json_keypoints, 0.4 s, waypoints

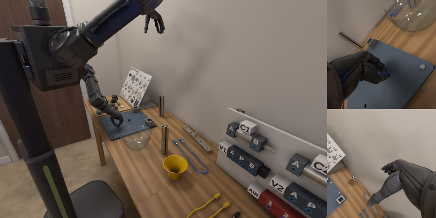R 517 -142 582, 0 0 -100, 100 0 0, 81, tips 13 -10 103, 18 89 104, 3 89 105, -11 90 102, -24 88 86. L 306 -29 38, 0 0 -100, -88 48 0, 6, tips 12 -30 104, 20 -47 106, 5 -49 105, -8 -35 47, -18 -35 43. Base. Camera -139 -853 590, 65 62 -44, 69 -72 2
{"right": {"points": [517.5, -142.5, 701.8, 466.9, -142.4, 581.9, 567.5, -142.5, 581.6], "thumb": [12.5, -10.3, 103.3], "index": [17.8, 89.0, 104.3], "middle": [3.3, 89.5, 105.3], "ring": [-10.6, 89.9, 102.2], "little": [-23.7, 87.8, 85.8]}, "left": {"points": [305.7, -28.6, 157.6, 294.1, -22.2, 37.6, 317.1, -34.9, 37.6], "thumb": [12.3, -29.5, 104.4], "index": [19.6, -47.5, 105.7], "middle": [5.0, -49.2, 104.5], "ring": [-8.1, -35.1, 46.9], "little": [-18.4, -35.0, 42.9]}, "base": [0.0, 0.0, 0.000]}

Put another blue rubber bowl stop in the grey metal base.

{"right": {"points": [517.4, -142.2, 701.8, 466.8, -142.1, 581.9, 567.4, -142.3, 581.7]}, "left": {"points": [306.0, -20.3, 148.6, 296.2, -22.2, 28.6, 313.7, -31.8, 29.0], "thumb": [13.5, -40.8, 100.8], "index": [18.3, -40.9, 103.5], "middle": [4.8, -43.8, 102.9], "ring": [-8.2, -34.4, 47.4], "little": [-18.2, -35.0, 42.8]}, "base": [-0.1, 0.1, 0.000]}
